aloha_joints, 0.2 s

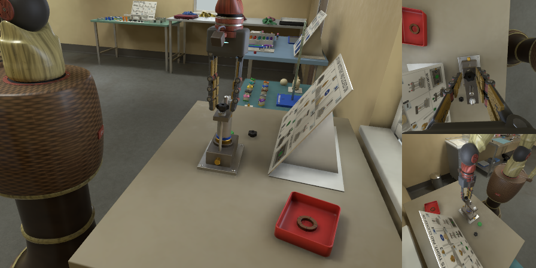R joints 19 15 31 87 0 46 -89, 581 -186 994, 0 0 -100, -94 34 0, 38. Torso joints 256. Base. Camera 495 -913 1263, 4 89 -44, 100 -3 3
[0.327, 0.261, 0.542, 1.526, 0.001, 0.810, -1.555, 0.29, 0.256, 0.000, 0.000, 0.000]

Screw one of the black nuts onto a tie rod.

[0.328, 0.259, 0.541, 1.527, 0.001, 0.812, -2.049, 0.29, 0.256, 0.000, 0.000, 0.000]
